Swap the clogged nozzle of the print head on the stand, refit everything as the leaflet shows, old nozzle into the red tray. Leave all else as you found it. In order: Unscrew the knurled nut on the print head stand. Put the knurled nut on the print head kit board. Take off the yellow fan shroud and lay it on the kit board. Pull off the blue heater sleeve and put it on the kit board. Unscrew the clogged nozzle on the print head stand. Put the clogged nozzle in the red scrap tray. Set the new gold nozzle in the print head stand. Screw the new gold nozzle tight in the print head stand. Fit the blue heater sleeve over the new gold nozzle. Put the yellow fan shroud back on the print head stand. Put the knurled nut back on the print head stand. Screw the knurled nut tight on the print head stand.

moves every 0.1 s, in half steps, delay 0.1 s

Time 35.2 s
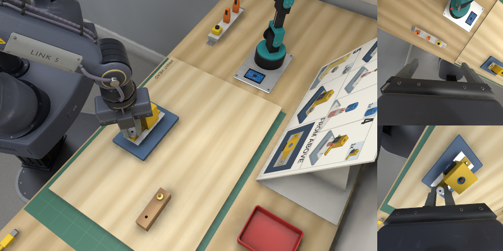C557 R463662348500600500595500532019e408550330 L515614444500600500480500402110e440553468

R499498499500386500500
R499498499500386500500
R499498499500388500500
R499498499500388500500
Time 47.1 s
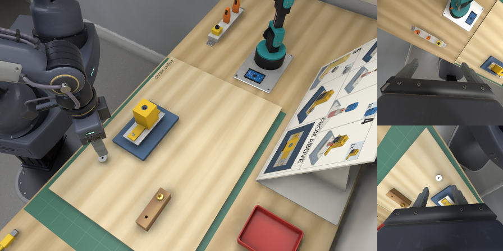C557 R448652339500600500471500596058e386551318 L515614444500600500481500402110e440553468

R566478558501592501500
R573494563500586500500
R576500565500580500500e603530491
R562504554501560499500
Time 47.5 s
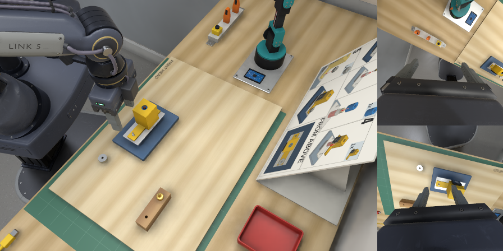C557 R462647352499600500535500594058e399554316 L515614444500600500480500402110e440553468

R543506539501536499500
R522504521499518499500
R507500507
hold
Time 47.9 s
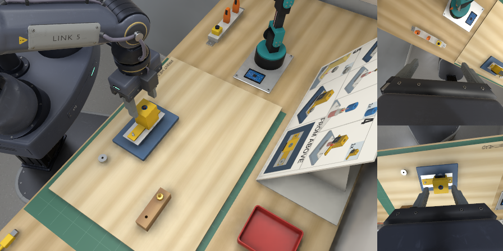C557 R471649359499600500557501582058e413558317 L515614444500600500480500402110e440553468

hold
R499508499501500499500
R499518501
R499528501
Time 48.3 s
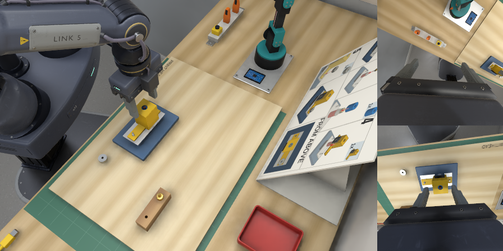C557 R471650359500600500557500582058e413558317 L515614444500600500481500402110e440553468

R499532501
R497530500
R497522500
hold
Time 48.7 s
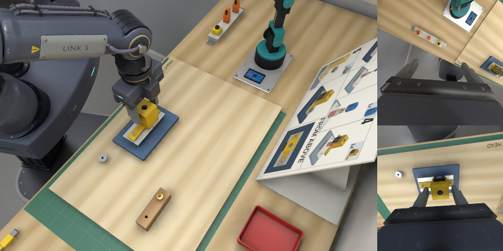C557 R471656359500600500557500582058e416560317 L515614444500600500481500402110e440553468

hold
hold
R497500500500498500460
R499500499500498500460
R499500499500500500460
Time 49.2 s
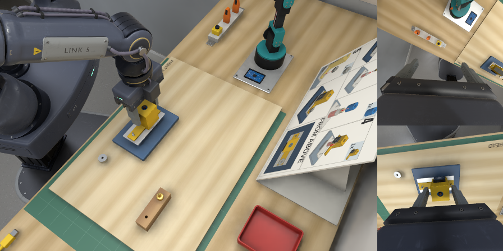C557 R471657359500600500556500583058e417560317 L515614444500600500480500402110e440553468

hold
R499498501500500500460
R499498501500500500460
R499498501500500500490
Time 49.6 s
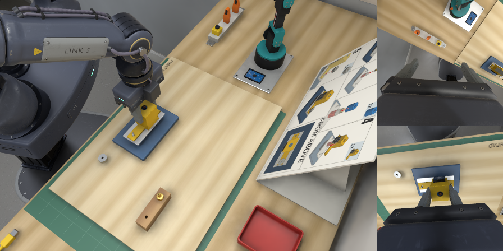C557 R471657359500600500557500583041e417560317 L515614444500600500481500402110e440553468

R497498500500500500490
R497490500500500500490
R497476500
R499452501
R499430501
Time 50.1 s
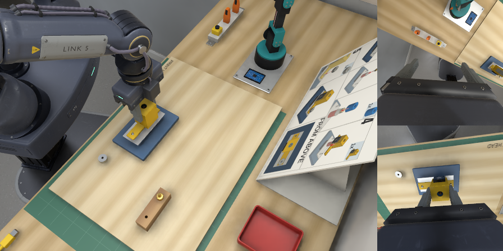C557 R471655359500600500557500582041e416559317 L515614444500600500480500402110e440553468

R503424506e475488503
R507438515e494496503
R525458535
R542478563
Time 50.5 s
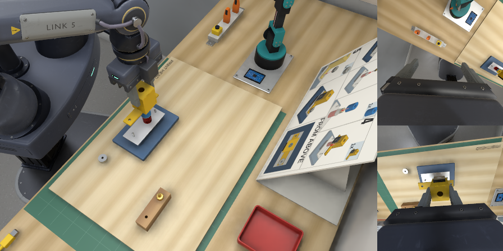C557 R472641360500600500556500583041e411557318 L515614444500600500481500402110e440553468

R555494584
R559500591
R555516584
R546542573
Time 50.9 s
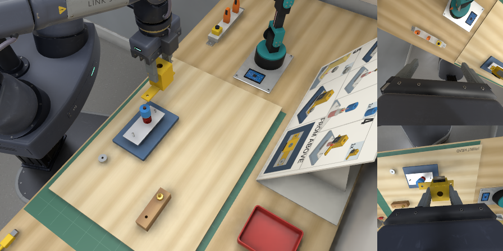C557 R481638374499600500557501582041e426561325 L515614444500600500481500402110e440553468

R535570556e567544534
R520590534
R509590514
R503574503
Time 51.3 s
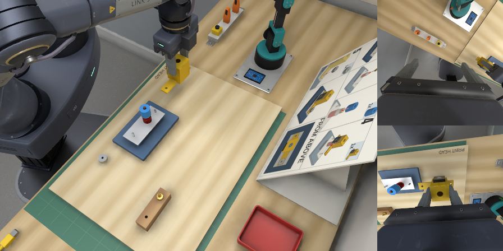C557 R491652389499600500557501582041e441570334 L515614444500600500480500402110e440553468

R499554499
R497536497
R497520497
hold
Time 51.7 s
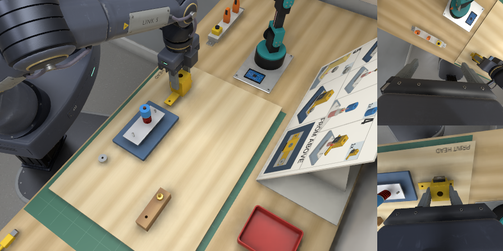C557 R491664389500600500556500583041e445574335 L515614444500600500480500402110e440553468

hold
hold
R499498499500500500515
hold
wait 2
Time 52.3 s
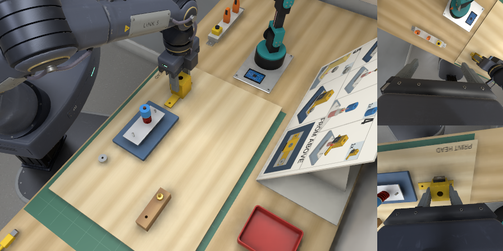C557 R491666389499600500557500582041e445574335 L515614444500600500481500402110e440553468

hold
hold
R499490501
R497476500
R496452496501504499500e484486490
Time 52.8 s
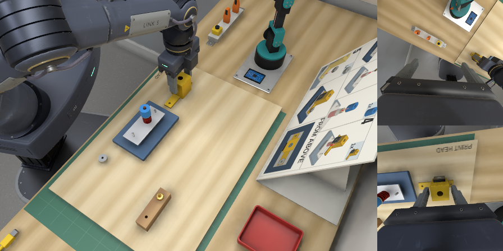C557 R491666389499600500557500582056e445574335 L515614444500600500480500402110e440553468

R493428490501510499500e473476488
R481424473500520500500e457464481
R464438448500530500500e442456468
R449462426500538500500e429458456
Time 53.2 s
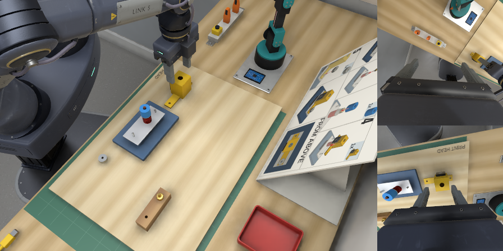C557 R490652386500600501563500578056e438568332 L515614444500600500480500402110e440553468

R442482416500544500500
R441496415499542501500
R444500417499536501500
R451502433500528500500
